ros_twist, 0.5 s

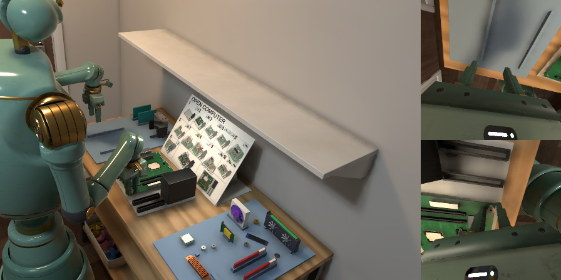R 331 -72 40, 1 -1 -100, -97 -24 -1, 24. L 384 360 131, 0 0 -100, 0 -100 0, 58. Base. Camera -188 -1030 964, 58 62 -53, 78 -62 11

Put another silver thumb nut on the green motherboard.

right_twist: {linear: {x: 0.001, y: 0.000, z: 0.032}, angular: {x: 0.00, y: 0.00, z: 0.00}}
right_gripper: {position: 0.029}
left_twist: {linear: {x: 0.000, y: 0.000, z: 0.000}, angular: {x: 0.00, y: 0.00, z: 0.00}}
left_gripper: {position: 0.058}
cmd_vel: {linear: {x: 0.000, y: 0.000}, angular: {z: 0.000}}
